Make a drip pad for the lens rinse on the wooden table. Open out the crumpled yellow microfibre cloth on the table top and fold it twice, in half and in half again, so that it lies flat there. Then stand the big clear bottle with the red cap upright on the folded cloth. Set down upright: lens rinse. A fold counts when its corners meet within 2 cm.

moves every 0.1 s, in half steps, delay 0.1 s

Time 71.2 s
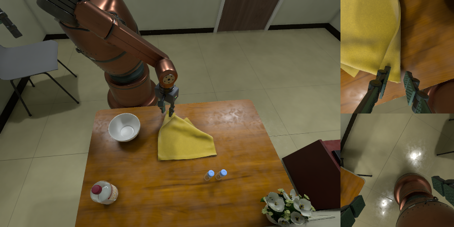C558 R342591403500600500423500564138e292546472 L494676367501600499415501552036e425553373

L527420504502498501500e486486512
L538428505502494501527e503492507
L548438505500492500500e514500500
L554442504500492500527
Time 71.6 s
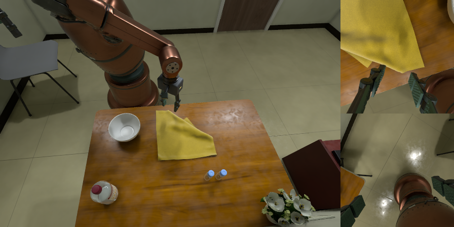C558 R342591403500600500423500564138e292546472 L499661367501600500413501550064e421551376

L555442505500494500500
L557442506500494500524
L557442506500494500500
L557444506500492500523
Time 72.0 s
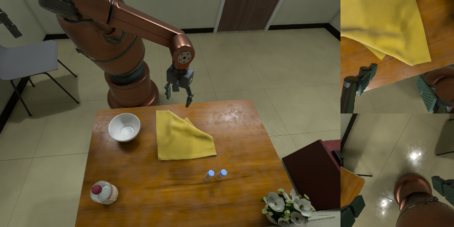C558 R342591403500600500423500564138e292546472 L509651368501600499411501546097e426551375

L557442506
L557442506500494500524
L553446505500494500500
L547454503500494500500
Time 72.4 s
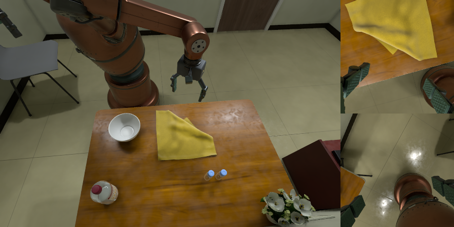C558 R342591403500600500423500564138e292546472 L519641369501600500410501543125e432552375

L532470503500496500500
L516484502
hold
hold
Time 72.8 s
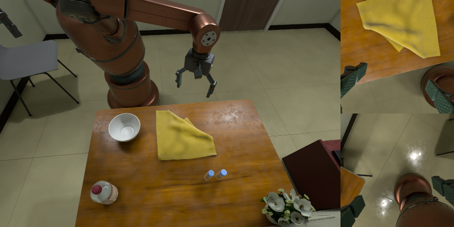C558 R342591403500600500423500564138e292546472 L523638369501600500409501541125e435552374

hold
L498518496500508500487
L496538492500516500472e509496504
L495558487500522500500e511504498
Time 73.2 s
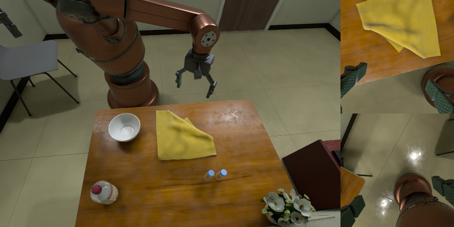C558 R342591403500600500423500564138e292546472 L523639369501600500410501543124e435552374

L494566484500526500460e506520485
L492568484500526500500e505526479
L492568484500528500460e509520484
L493568485498528499500
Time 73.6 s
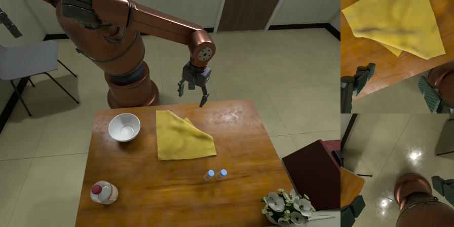C558 R342591403500600500423500564138e292546472 L522651366500600500417500557093e437555373

L494568484498528499463
L493568483498526499500
L493568483500528500466
L493566485500528500500
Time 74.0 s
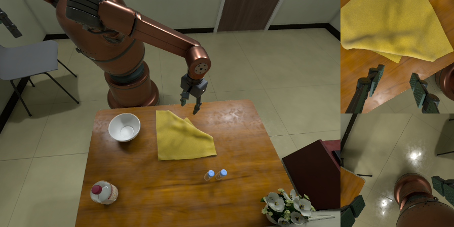C558 R342591403500600500423500564138e292546472 L520664363501600500429500571052e441557372

L494564488500526500500
L494560491498518499500
L497558493
L500554497
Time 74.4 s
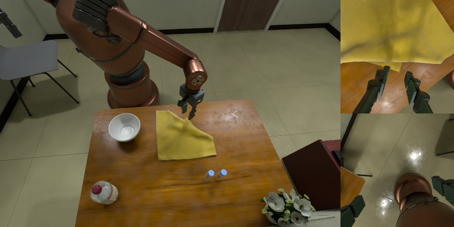C558 R342591403500600500423500564138e292546472 L520674361500600500438500579036e445558371

L498548499
L499532502
hold
hold
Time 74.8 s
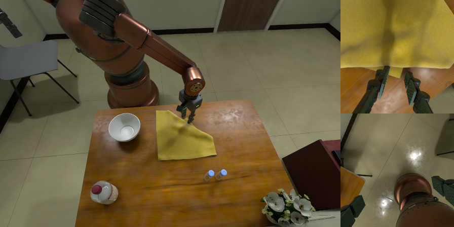C558 R342591403500600500423500564138e292546472 L520681361501600500439501579036e449561371

L500500500
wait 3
L502502501
L505504503
L504506505
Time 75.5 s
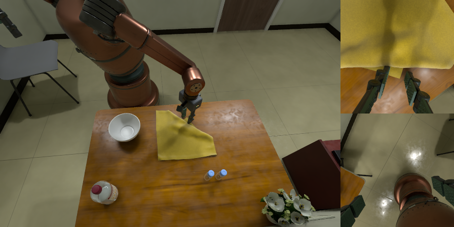C558 R342591403500600500423500564138e292546472 L520682360501600499439501579036e449561371

L504510505
L500512503
L500514500
L499500502
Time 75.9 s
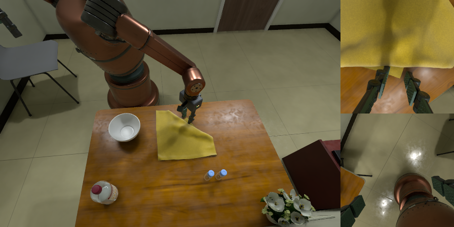C558 R341591403500600500423500564138e292546472 L520683361501600499439502579036e450561371

L499498502
hold
hold
hold
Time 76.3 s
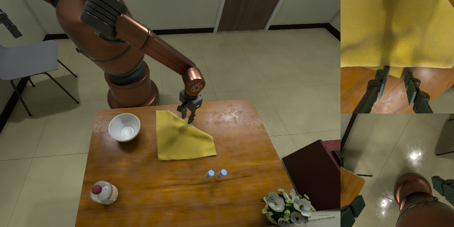C558 R342591403500600500423500564138e292546472 L520682361501600499439501579036e450561371

hold
L502502501
L502504501502500501464
hold
L499504502
L499504502500500500500
